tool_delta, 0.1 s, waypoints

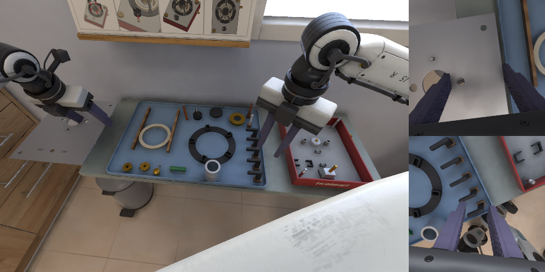R 168 379 262, -3 100 -1, 76 2 -65, 36. L -351 428 394, 3 95 31, 99 0 -10, 81. Base. Head -20 52. Camera 518, 0 79 62, 100 0 0

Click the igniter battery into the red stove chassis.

R501501496498503506500 L500500498500500500490 B500500500 E500500
